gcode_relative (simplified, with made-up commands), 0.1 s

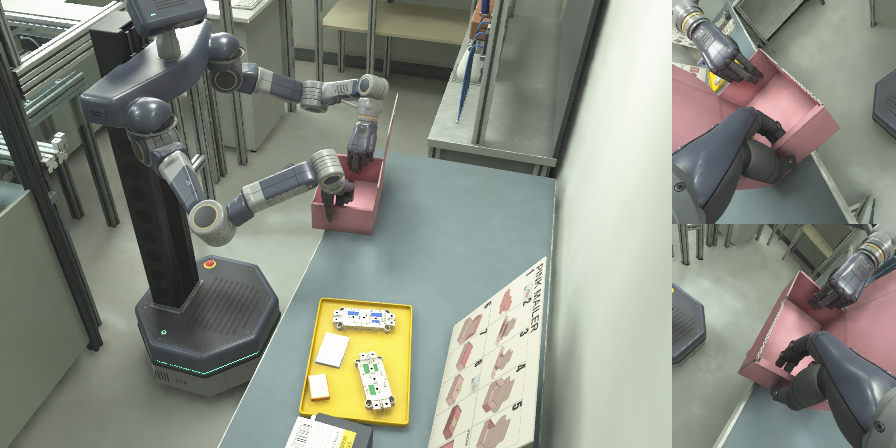R 534 -136 907, 1 -7 -100, -5 100 -7, 24, tips 15 28 125, 24 67 125, 6 66 125, -10 40 65, -22 39 59. L 539 98 899, 3 4 -100, 3 100 4, 3, tips 17 -36 123, 24 -55 124, 7 -53 123, -10 -43 56, -22 -41 51. Base. Camera 930 -1376 1954, -23 73 -64, 95 30 0

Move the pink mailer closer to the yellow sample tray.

T1 G91 G1 X0.0 Y0.0 Z0.0 A0.0 B0.0 C0.0 S15.6
T1 M100 (thumb) 0.0 2.0 0.0
T1 M100 (index) 0.0 -2.6 0.0
T1 M100 (middle) 0.0 -2.7 0.0
T2 G91 G1 X0.0 Y0.0 Z0.0 A0.0 B0.0 C0.0 S0.0
